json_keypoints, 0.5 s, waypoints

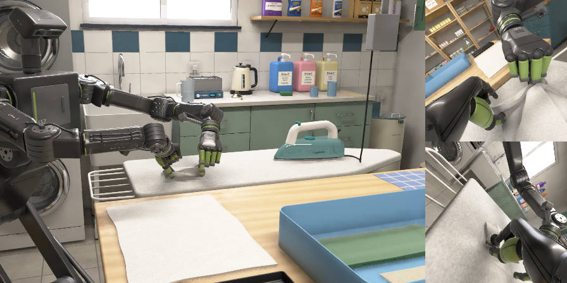R 526 86 25, 13 36 -93, -51 83 25, 0, tips 14 37 125, 17 50 125, 7 45 63, -10 43 56, -22 42 51. L 612 139 28, -4 -24 -97, -51 84 -19, 21, tips 15 -22 124, 15 -72 125, 6 -43 74, -10 -40 66, -22 -40 59. Camera 1248 -1046 462, -44 87 -24, 89 45 1
{"right": {"points": [510.8, 43.2, 135.7, 531.5, 77.6, 22.2, 521.4, 94.1, 27.1], "thumb": [14.3, 37.3, 125.0], "index": [17.2, 50.4, 125.4], "middle": [6.7, 44.9, 62.6], "ring": [-10.0, 43.1, 55.9], "little": [-21.6, 41.8, 51.0]}, "left": {"points": [616.1, 168.0, 143.8, 601.2, 155.7, 23.6, 622.2, 121.7, 31.4], "thumb": [15.3, -21.9, 124.1], "index": [15.1, -71.9, 125.2], "middle": [6.4, -43.4, 73.8], "ring": [-10.2, -40.1, 66.2], "little": [-21.7, -39.6, 59.0]}}

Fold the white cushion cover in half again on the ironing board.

{"right": {"points": [510.6, 43.4, 135.7, 531.3, 77.8, 22.2, 521.1, 94.3, 27.1], "thumb": [17.2, 60.2, 116.0], "index": [20.6, 29.4, 115.6], "middle": [6.7, 44.7, 63.2], "ring": [-10.1, 42.8, 55.8], "little": [-21.2, 41.4, 51.2]}, "left": {"points": [610.6, 169.3, 152.3, 598.0, 155.8, 32.0, 621.6, 123.3, 40.1], "thumb": [14.9, -22.0, 124.2], "index": [15.0, -72.0, 125.2], "middle": [6.3, -43.8, 73.7], "ring": [-10.4, -40.3, 65.6], "little": [-21.4, -39.5, 58.3]}}
